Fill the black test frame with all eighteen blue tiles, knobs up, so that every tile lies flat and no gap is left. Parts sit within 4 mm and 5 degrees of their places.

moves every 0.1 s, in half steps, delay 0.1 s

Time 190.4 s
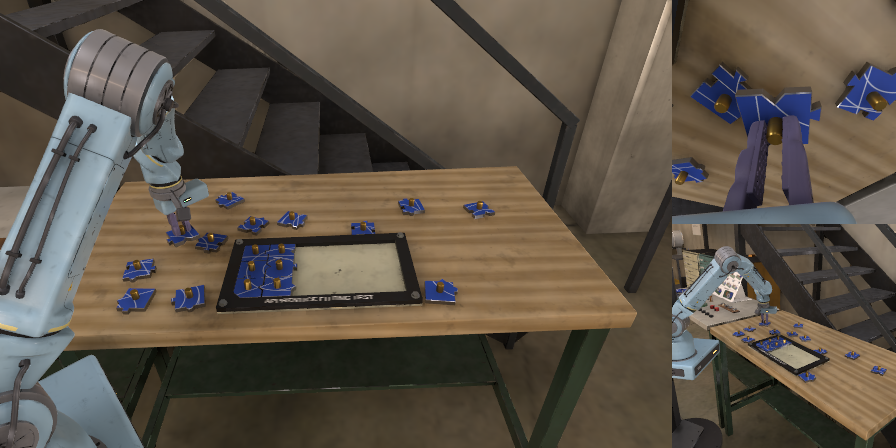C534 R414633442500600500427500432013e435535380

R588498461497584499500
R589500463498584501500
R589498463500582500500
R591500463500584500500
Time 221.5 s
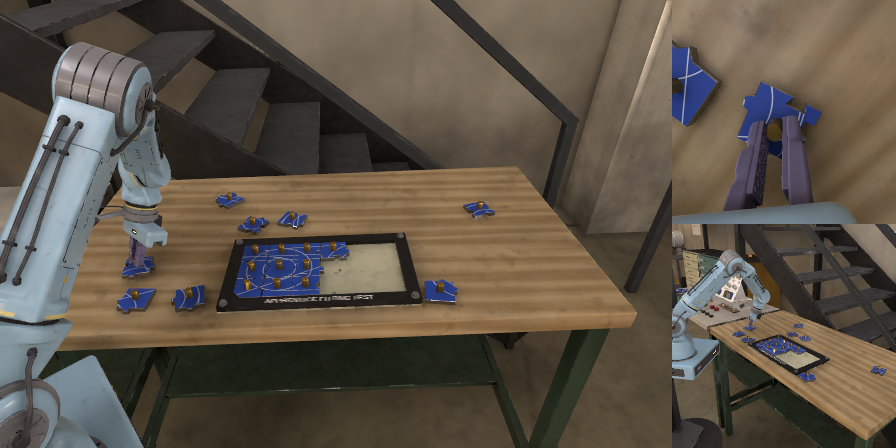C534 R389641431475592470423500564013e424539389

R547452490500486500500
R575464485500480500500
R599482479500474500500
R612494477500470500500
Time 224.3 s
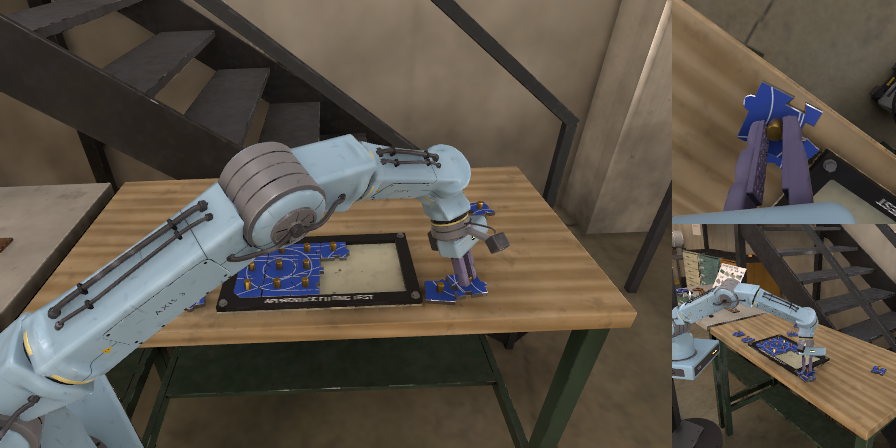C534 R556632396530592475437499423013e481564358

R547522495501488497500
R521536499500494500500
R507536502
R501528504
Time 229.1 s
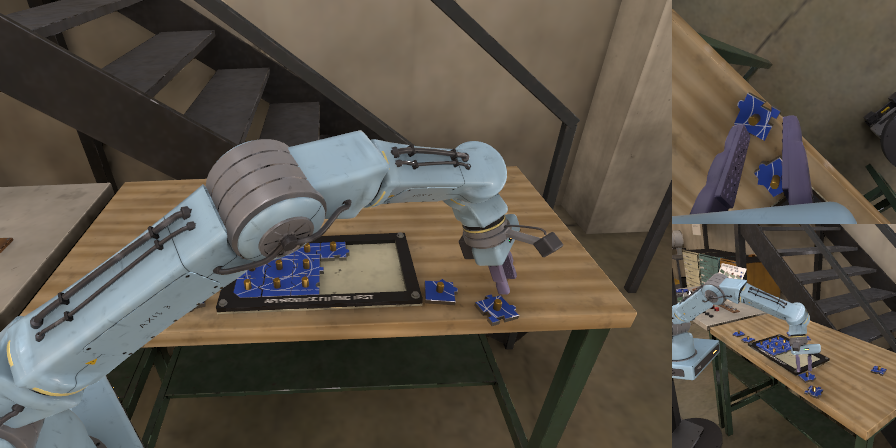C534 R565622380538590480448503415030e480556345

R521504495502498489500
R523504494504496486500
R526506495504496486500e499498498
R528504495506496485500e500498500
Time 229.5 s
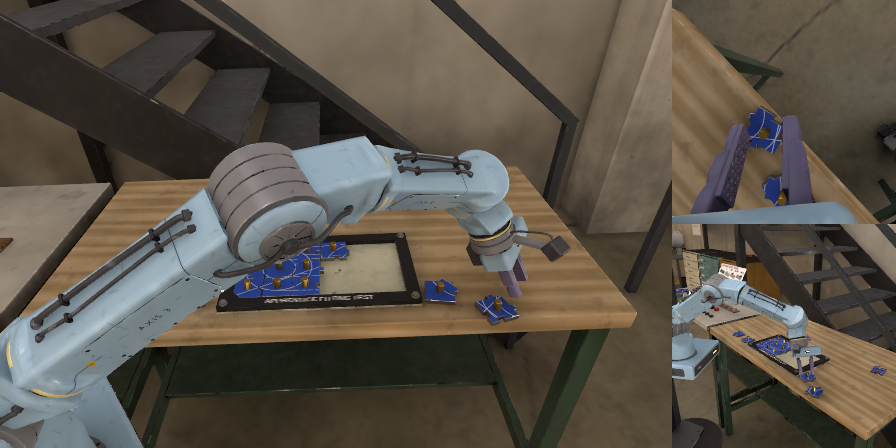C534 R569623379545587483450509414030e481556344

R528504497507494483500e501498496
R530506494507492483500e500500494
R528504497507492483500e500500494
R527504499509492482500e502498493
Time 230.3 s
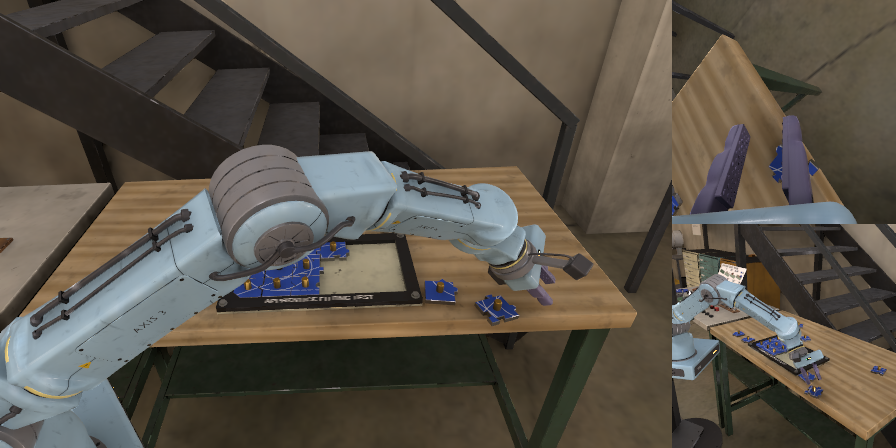C534 R581625378566575499464530412030e481556342

R517504501514488487500
R511506502515486489500
R508506504517484488500e499496496
R506506504518484490500
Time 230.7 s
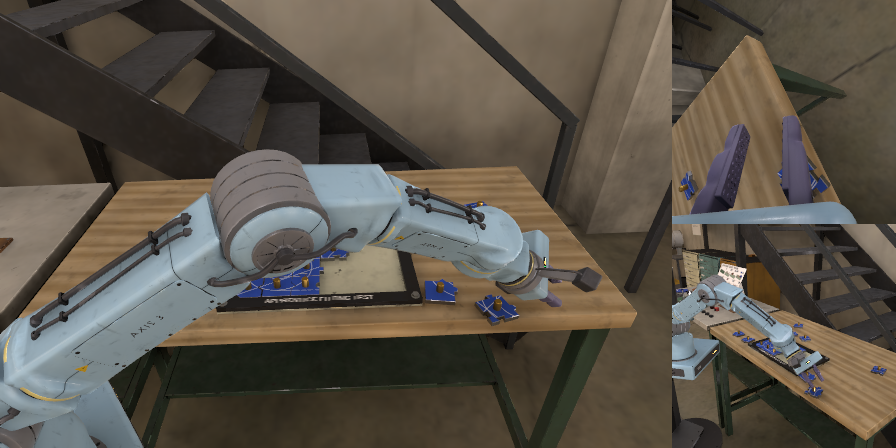C534 R585627378573566516478545413030e482556339

R501504508518484492500
R498496511523484494500
R494480525528484495500e496494495
R493468534531486498500e493492504
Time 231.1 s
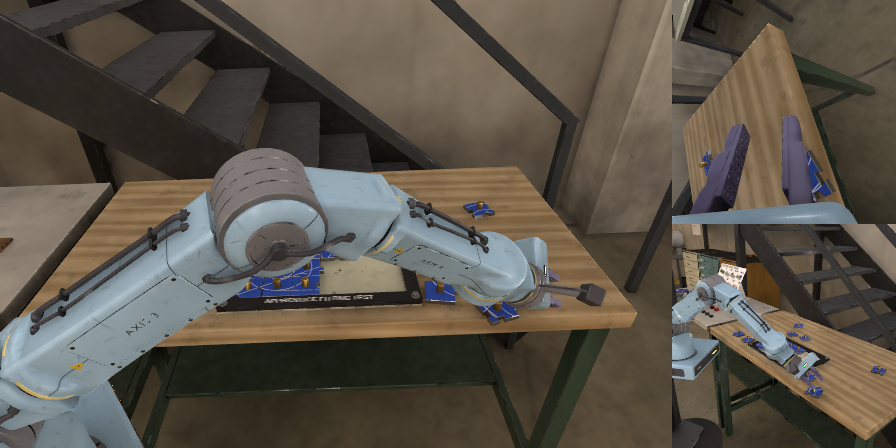C534 R585627380574559532490557418030e482555338

R486462545532484502500e492492509
R481462544531484504500e492492509
R477468539530484507500e494492506
R478474535527482510500e499498503
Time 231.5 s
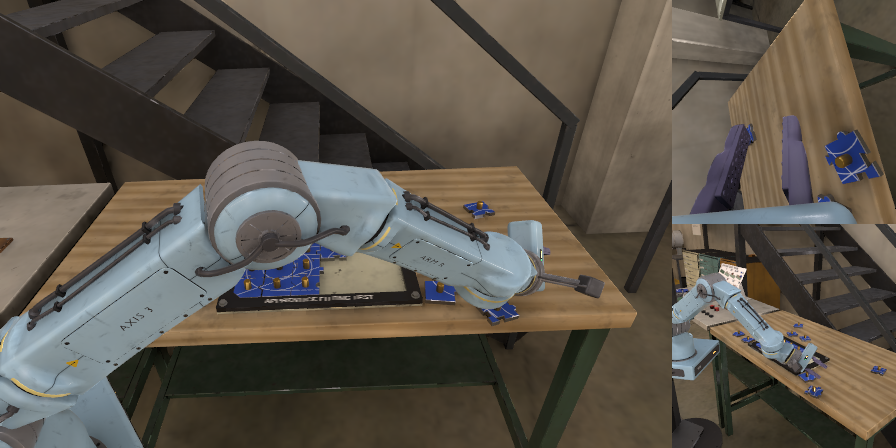C534 R582619389568550554498575433030e480553340

R484488522525480512500e506508498
R492506507521480512500e516522492
R500518494518480509500e525532485
R501526483515480507500e527538480
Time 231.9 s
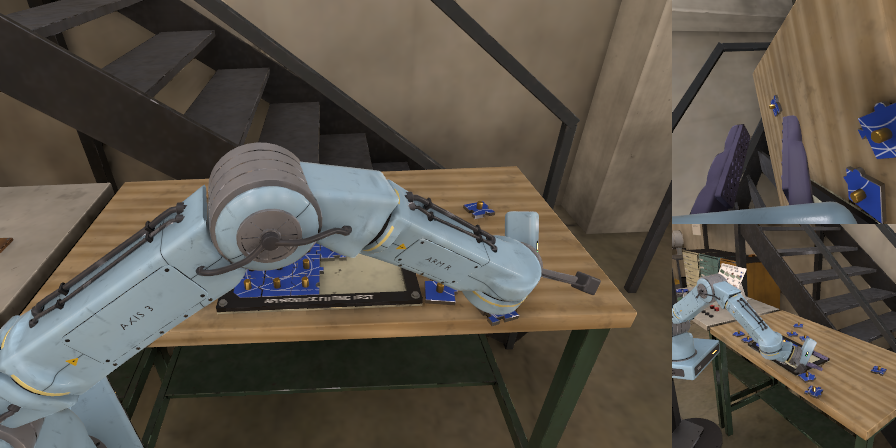C534 R578617394555543571500586448030e481555339

R499528479513480508500e526540478
R497528480511480509500e525540479
R493526479511482509500e523538480
R490528478510482509500e521536480
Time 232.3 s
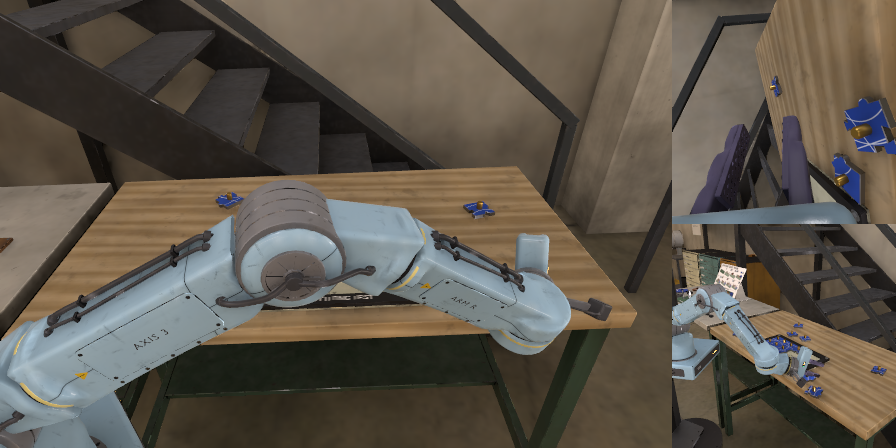C534 R578623390541539583501590457030e487563335

R490526476507484508500e519534481
R488526477507484508500e515532482
R488526477505486509500e516530484
R488522479504486507500e512526485
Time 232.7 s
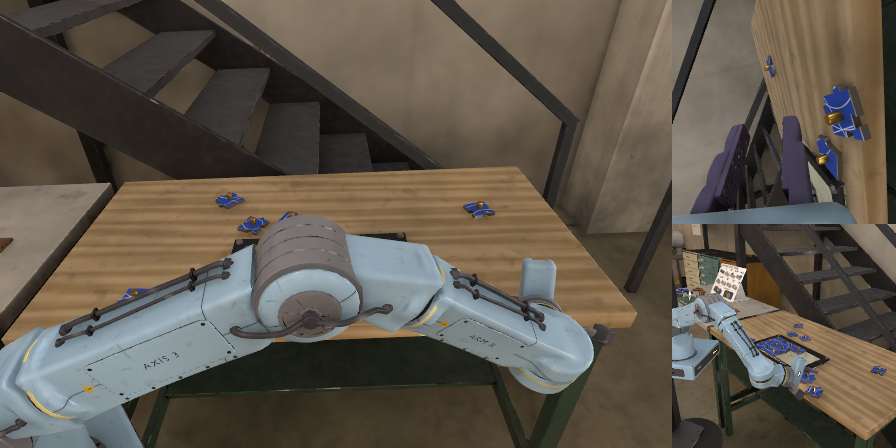C534 R576629385527536589500593463030e491571331

R487522479504488507500e512526485
R489520480503490508500e508522487
R490516482502490506500e507520489
R491514486501490504500
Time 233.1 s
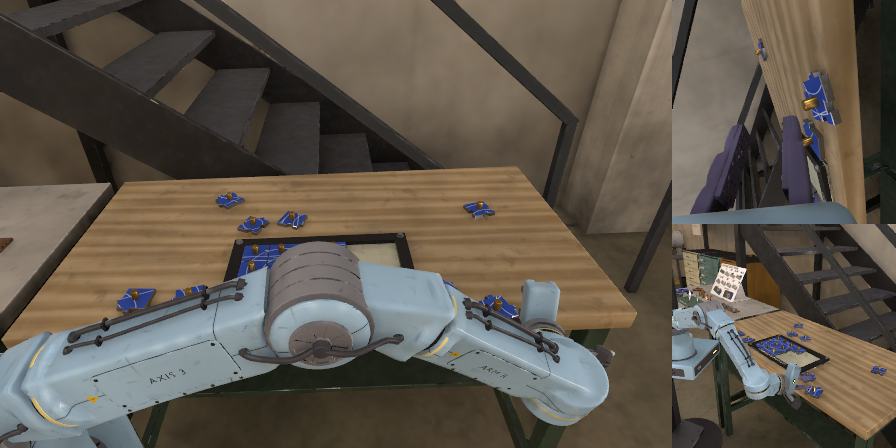C534 R573634381517535592497594465030e493576328

R492512488501492504500
R492510490
R496506493501498502500
hold
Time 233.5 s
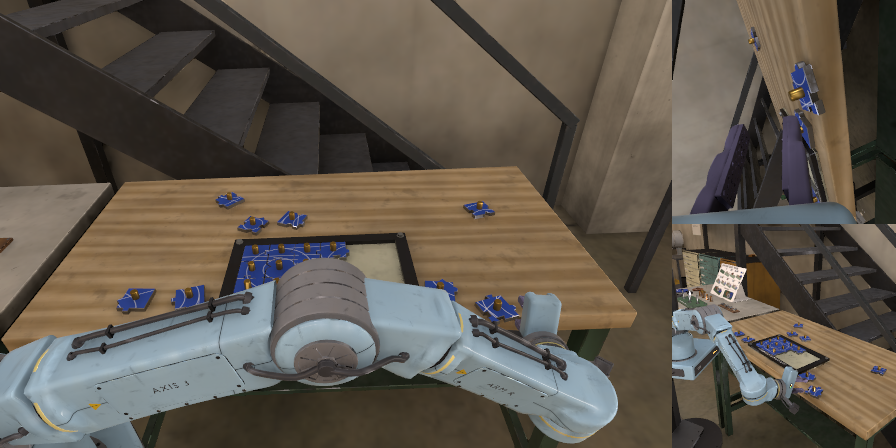C534 R571636378511534593497594466030e494579326

hold
hold
R497504503502500499503
R494508506503502497500
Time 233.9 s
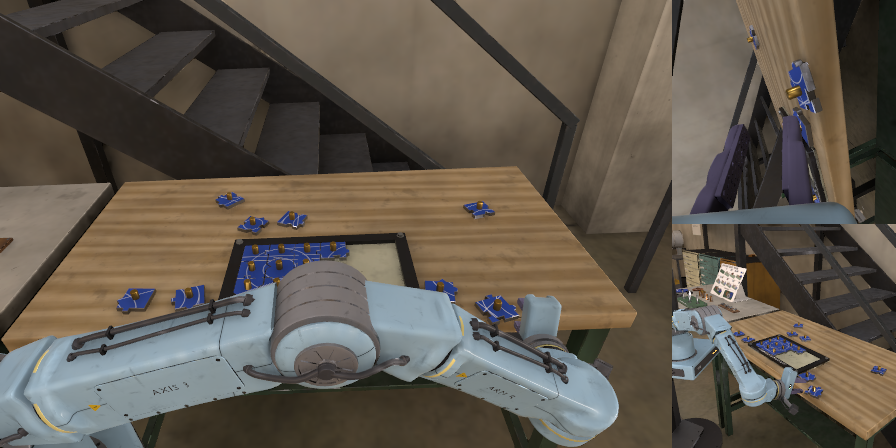C534 R571637378511534594497594466030e494579326

R491518505511502496497
R489524506520500497500
R487534506525500498500
R484536510526500495500
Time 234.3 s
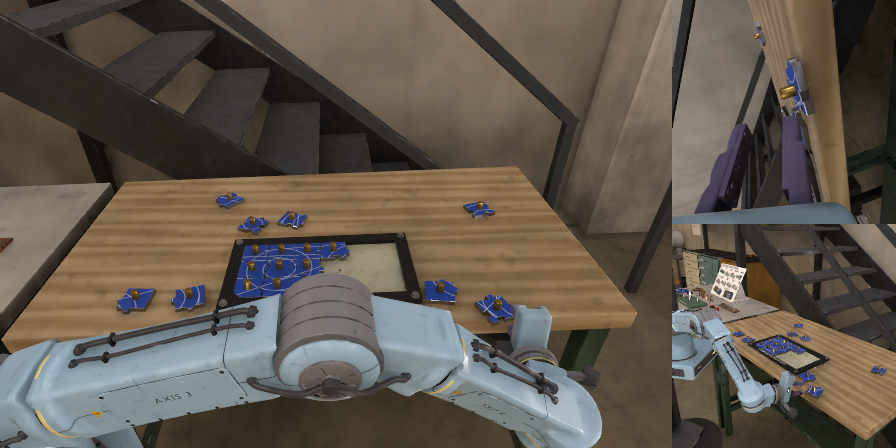C534 R569641379512523596498597477028e495582324

R485536511526500495500
R489532512525500498500
R493526515516500499500
R496520518510500499500
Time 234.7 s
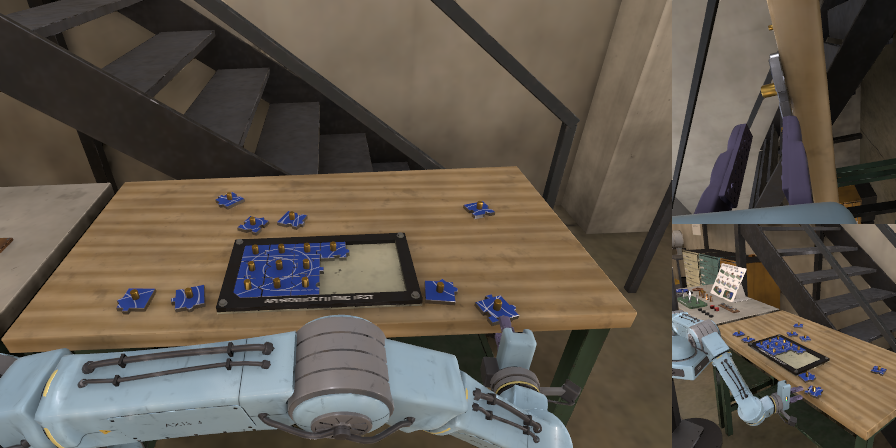C534 R566649382512505599501600495028e498592320

R500510523506500498500
R501506521
R501502516
R502500512
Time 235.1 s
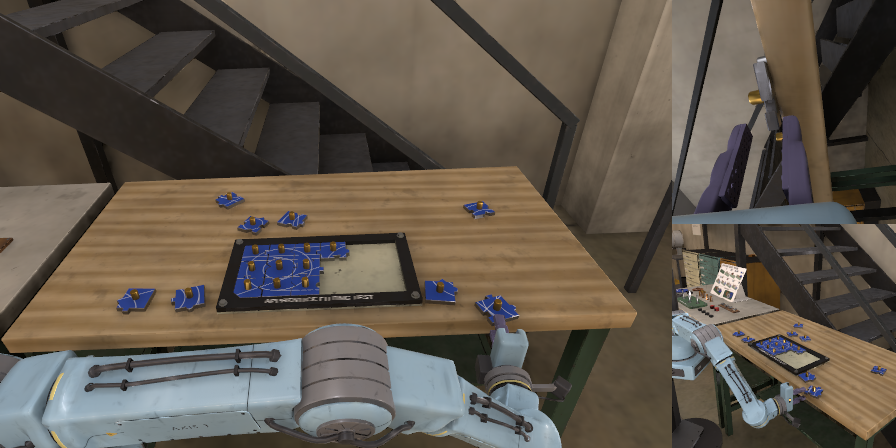C534 R565651387512502599501600498028e498597323

hold
hold
hold
R501496502500500500494
R501494504500500500489
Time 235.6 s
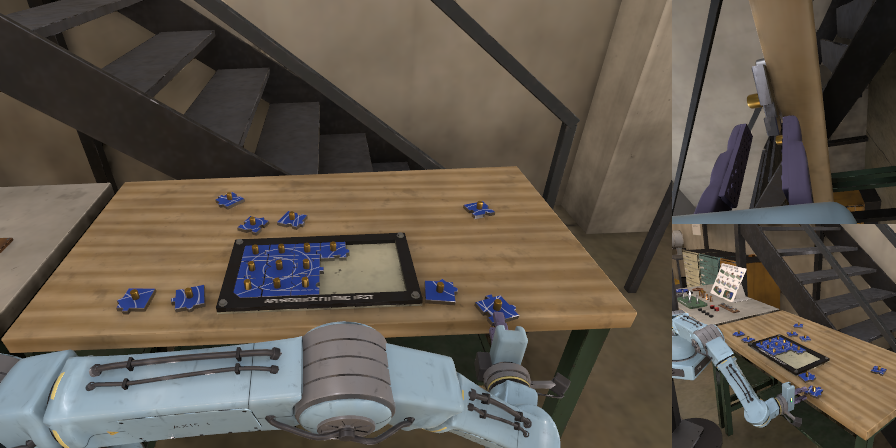C534 R566651387512502599501600498028e498597323

R501494504
R501496502
hold
R500498500500500500483
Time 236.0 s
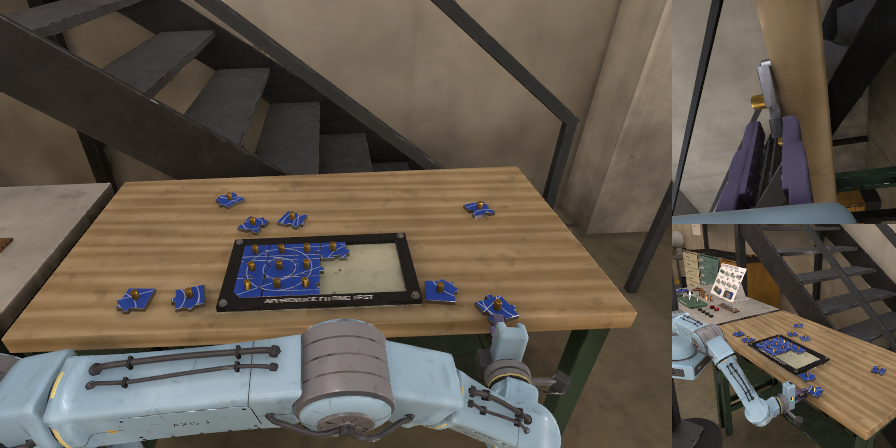C534 R566650388512502599502600498017e498597323

hold
R500500500
hold
hold
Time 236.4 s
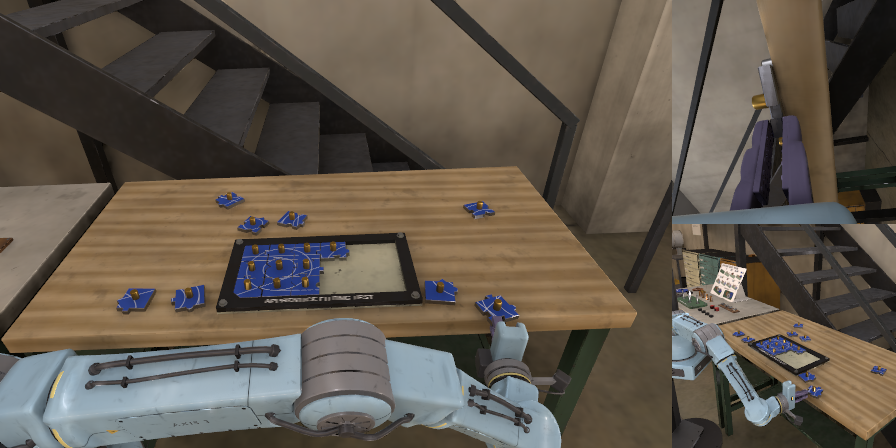C534 R566650388512502599502600498009e498596323

R500496500
R500490500
R500480506
R501472515
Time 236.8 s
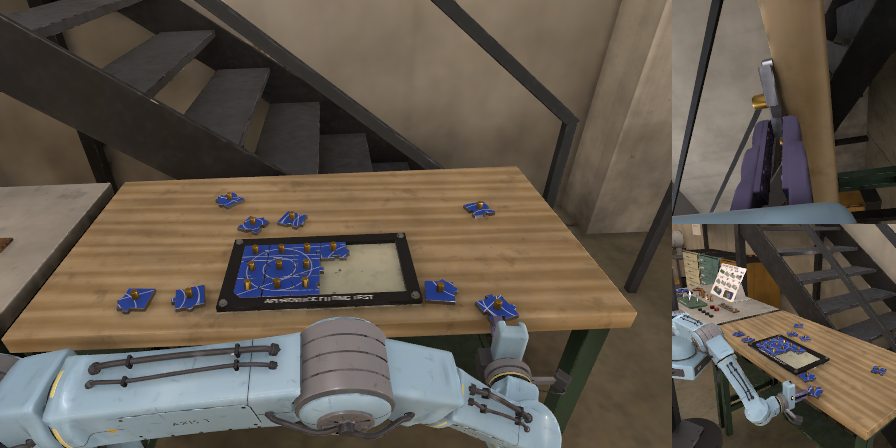C534 R566649388512502599501600498009e498596323

R502466525
R503464533
R504466537
R503472535
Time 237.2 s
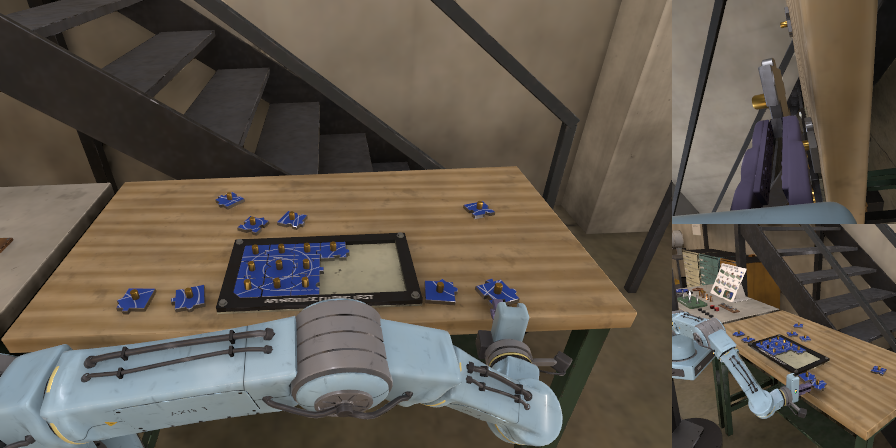C534 R566642393512502599501600497009e497591326

R502480525
R502488512
R501494504503500501500
hold
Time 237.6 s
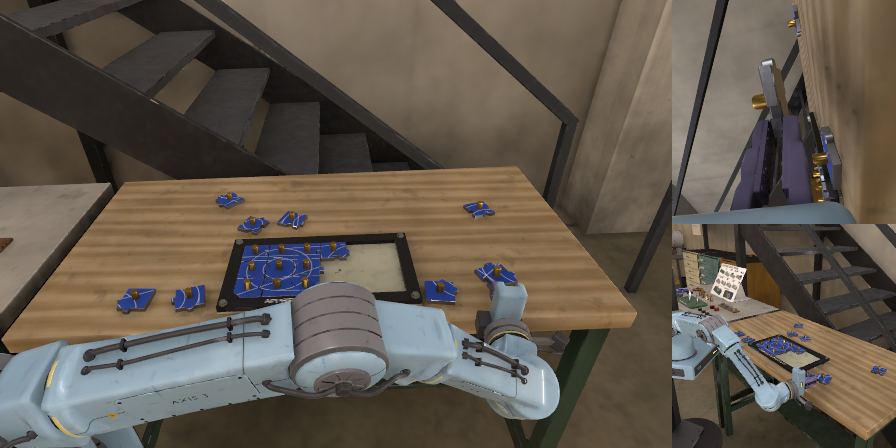C534 R567638398512502599501600497009e497589330

R500500500502500499500
hold
hold
R499494504
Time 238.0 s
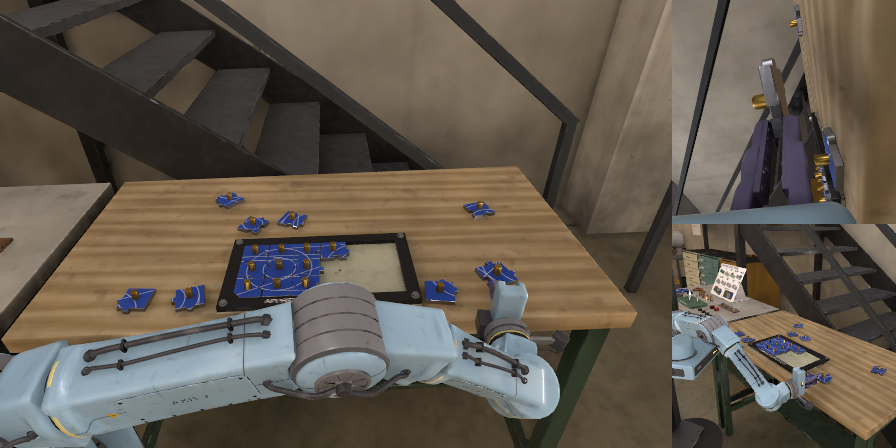C534 R567638399512502599501600498009e497590330

R501488510500502500500
R504480524498506501500
R505474539496512501500
R509466556496516501500
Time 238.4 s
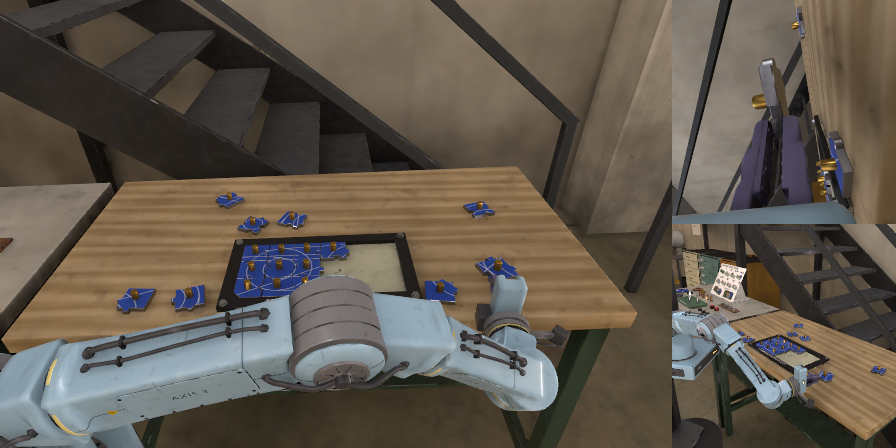C534 R567636401514502599501600497009e496587331

R513462569496520501500
R514460578494522502500
R512460578494522502500
R514460578494522502500
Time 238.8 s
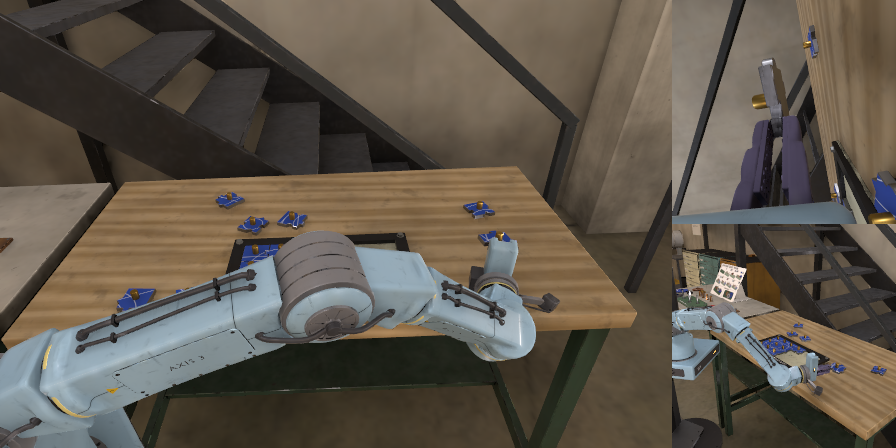C534 R570628416528507596499600493009e492579342

R514462580495522504500
R514466580495522504500
R515472581494524502500
R514482580495524504500
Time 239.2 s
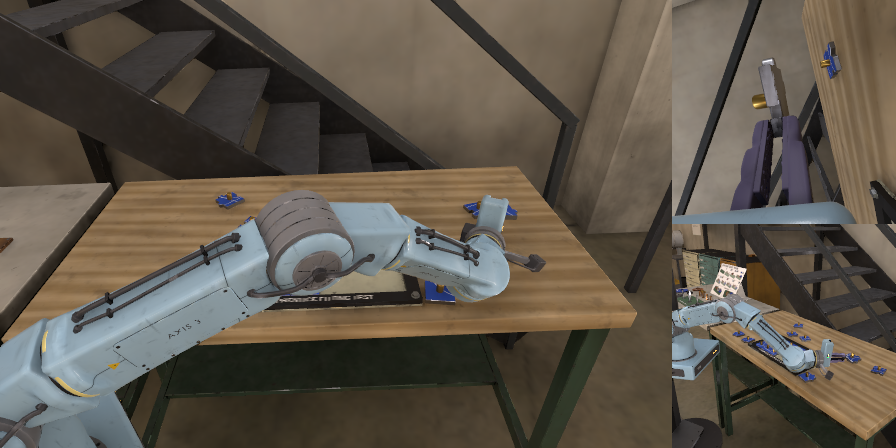C534 R573620433543512589495599489009e487575355

R517488581495522504500
R517494581495522504500
R515498575495522504500
R512496566495518504500
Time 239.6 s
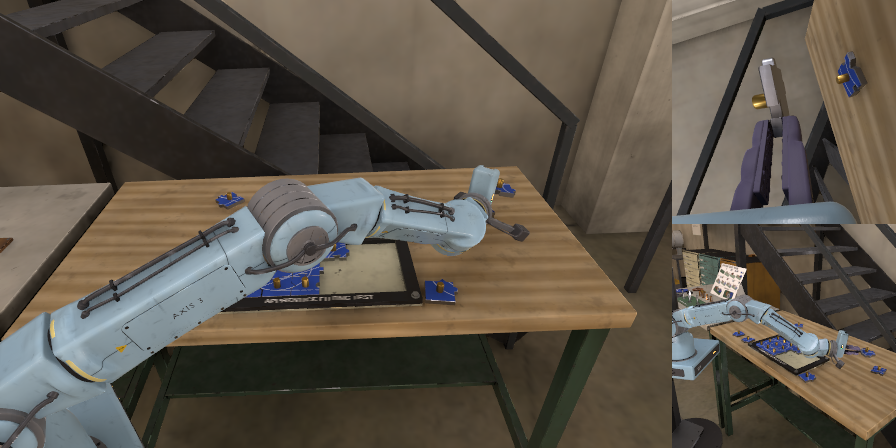C534 R576617451557518580490598486009e482580370

R510496549497514503500
R510496530500510500500
R505498515
R504498505
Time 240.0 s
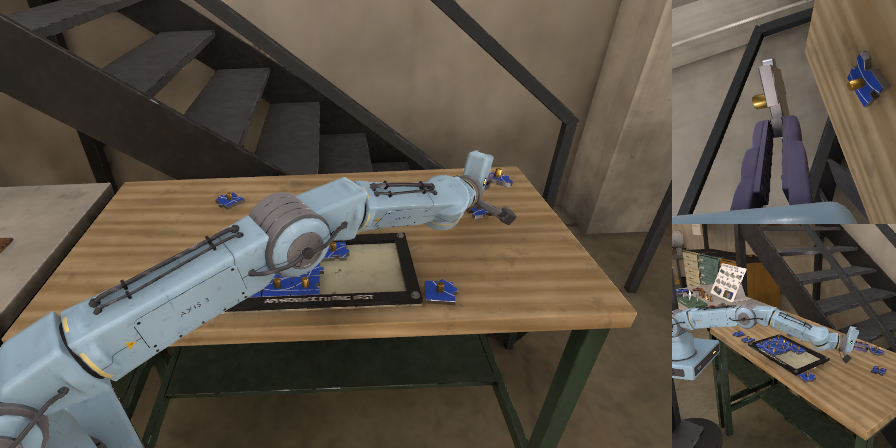C534 R578617462566521572486598485009e479591379

R503496501
hold
hold
hold
R502508499e499510503
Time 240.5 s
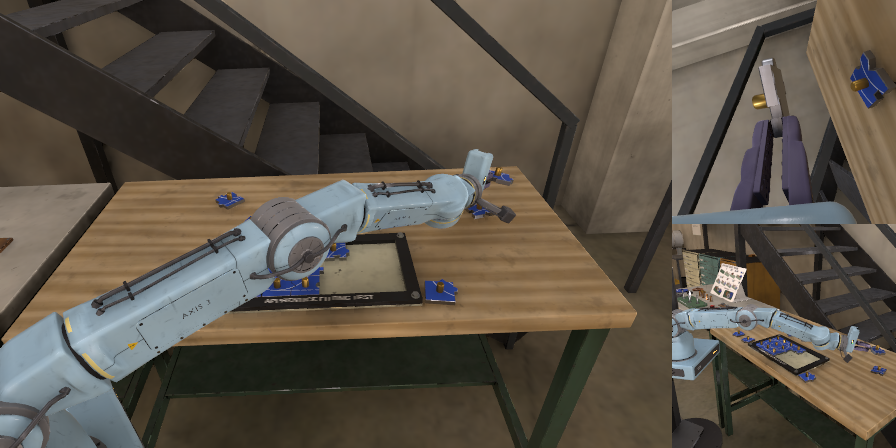C534 R578617463566521573486598485009e479592379

R502524499e498526501
R500540500e500540500
R500550500e500546500
R500544500e500544500
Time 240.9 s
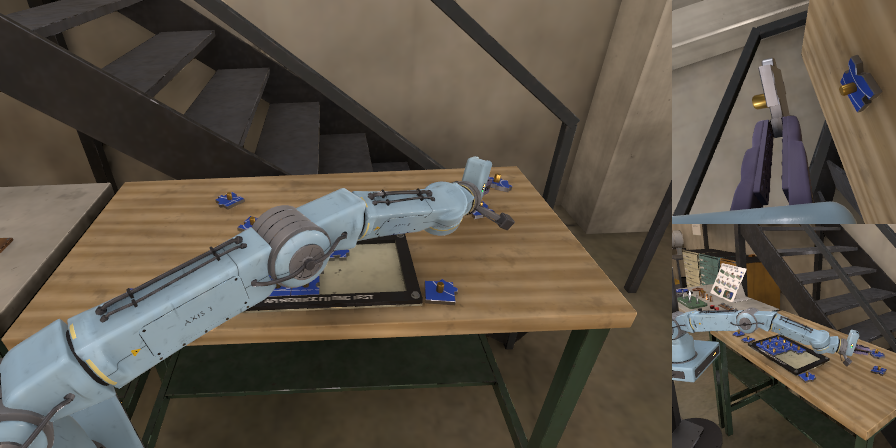C534 R579623463566521573486598485009e479599379

R500538500e500542500
R500538500e500544500
R500534500e500542500
R501522502e500532500
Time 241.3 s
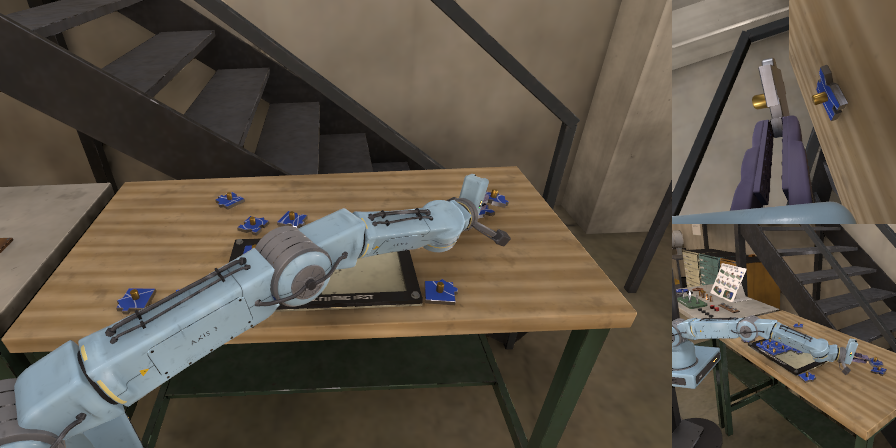C534 R578632463566521573486598485009e479606379

hold
hold
hold
hold
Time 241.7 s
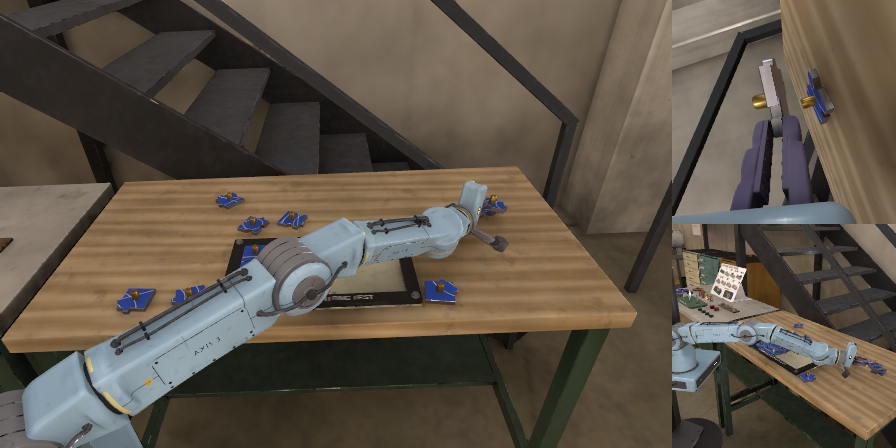C534 R578634463566521573486598485009e479609379

hold
hold
R501502502
R501504504
R500508506
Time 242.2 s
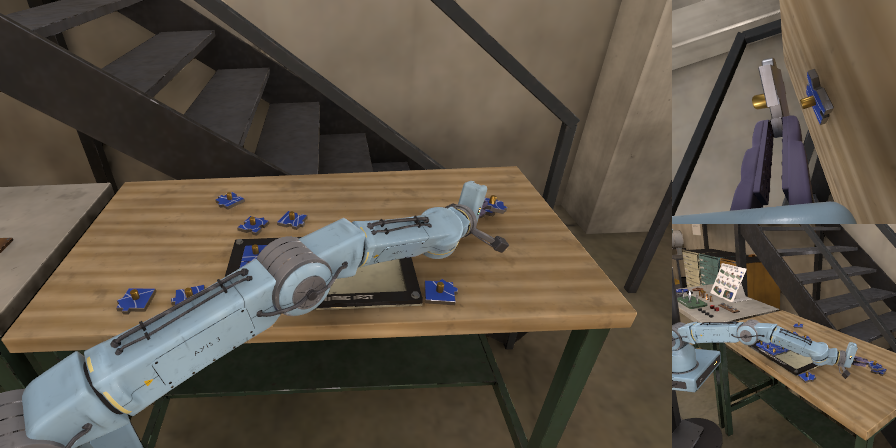C534 R578635463566521573486598485009e479610379

R500508506
R500506506
R500506506
R499508509501502497500
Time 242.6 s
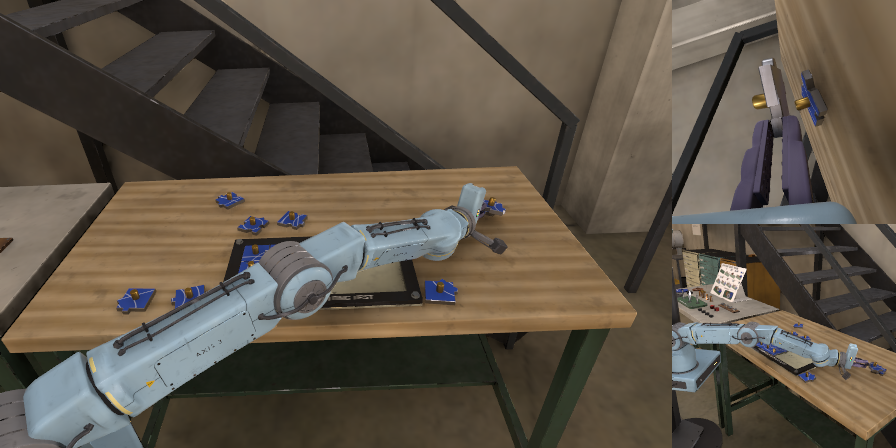C534 R578637464566521573486598485009e479613380

R501508508
R500508506
R499506504
R498508507
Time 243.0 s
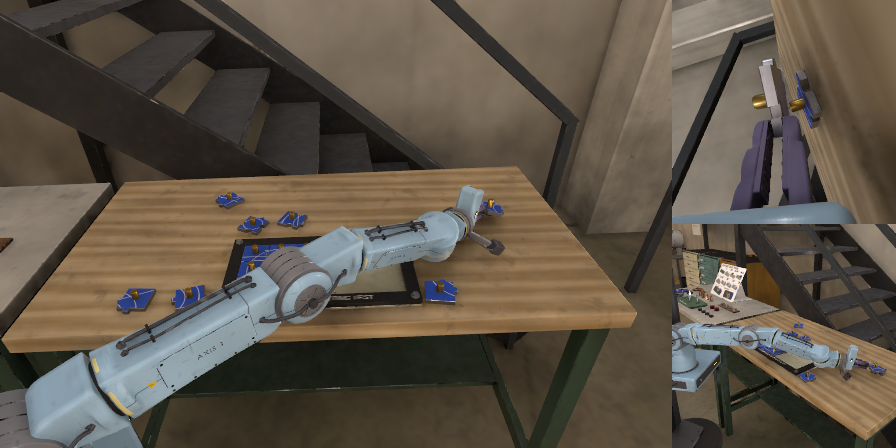C534 R578639466566520572487598485009e479616381

R501508508
R502508506
R501504504
hold
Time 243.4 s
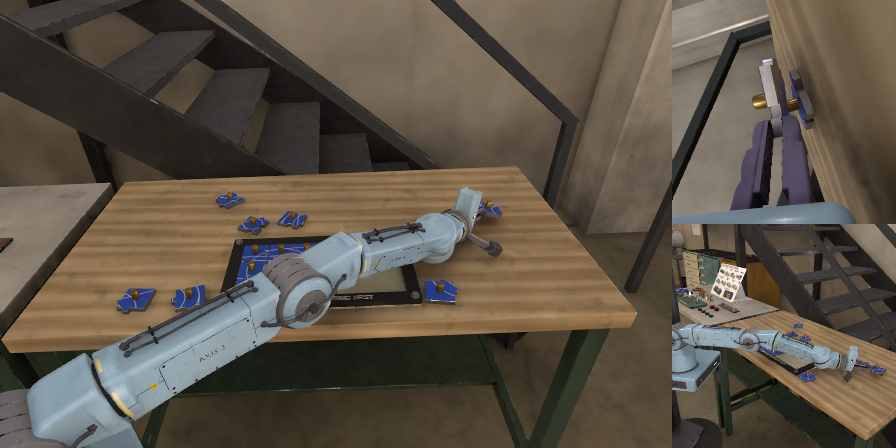C534 R578641467566520572487598485009e479620382

hold
hold
hold
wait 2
R497498503
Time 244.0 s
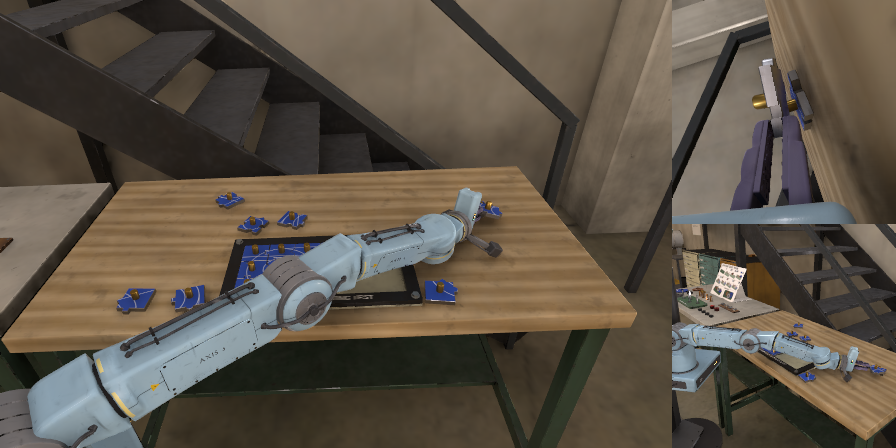C534 R578641467566520572487598485009e479621382

R494498506
R492498509
R494500508
R494500506500496500500
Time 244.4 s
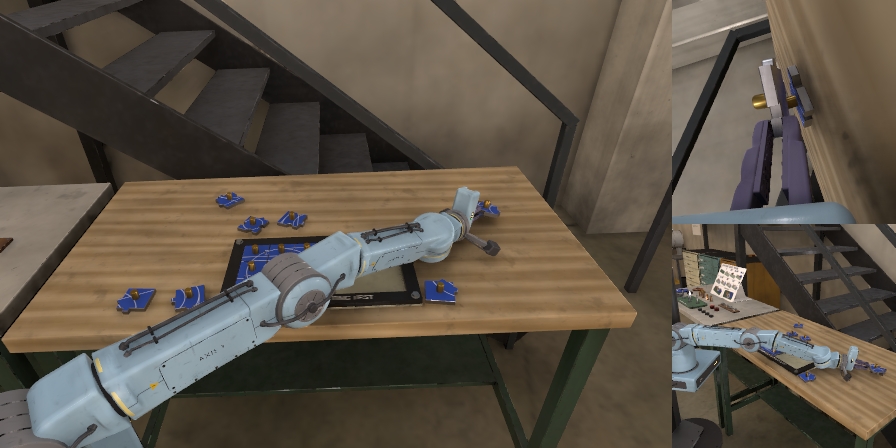C534 R577641469566520572487598485009e478620383

R493500504500490500500
R492498503502488499500
R491498503502488499500
R489498504500488500500
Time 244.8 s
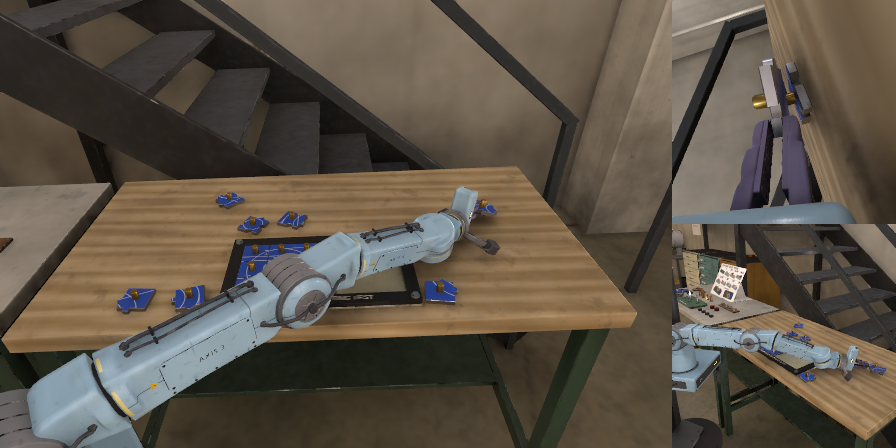C534 R575641469561520576487598485009e479620382

R491498503499488498500
R491498503501488497500
R491498503502490499500
R491498503500492500500
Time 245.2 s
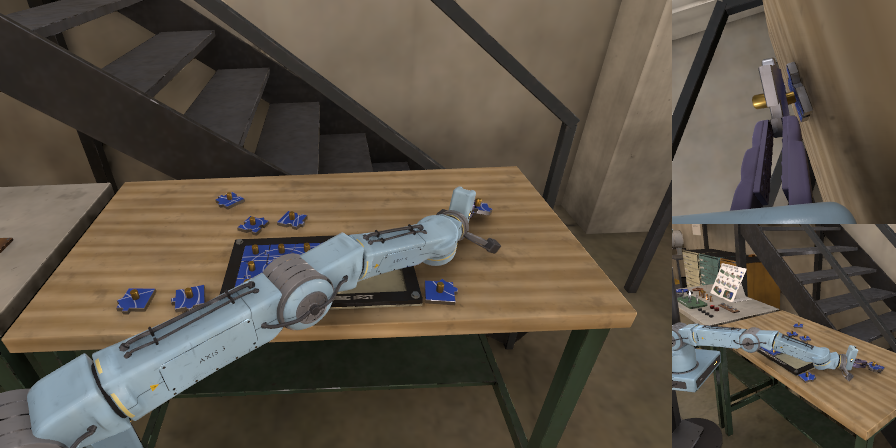C534 R573641470555520581489598483009e480619381

R494498502500494500500
hold
hold
hold
